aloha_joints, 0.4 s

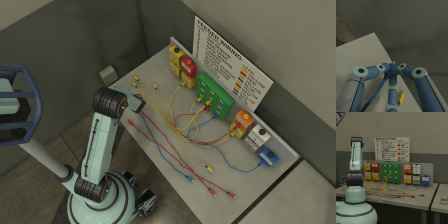R joints -18 36 119 -75 -51 80, 416 348 72, 13 85 -50, 90 11 43, 6, tips 0 -14 145, 5 3 141, -11 9 145. Torso joints 280. Base. Camera 96 -373 1343, 28 28 -92, 63 -78 -5
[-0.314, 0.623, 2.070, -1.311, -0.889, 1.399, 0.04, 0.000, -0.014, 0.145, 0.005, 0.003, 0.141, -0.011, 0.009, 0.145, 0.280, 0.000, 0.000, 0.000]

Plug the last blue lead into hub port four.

[-0.305, 0.606, 2.072, -1.332, -0.890, 1.419, 0.00, 0.000, -0.001, 0.138, -0.002, -0.001, 0.136, 0.003, -0.006, 0.135, 0.280, 0.000, 0.000, 0.000]
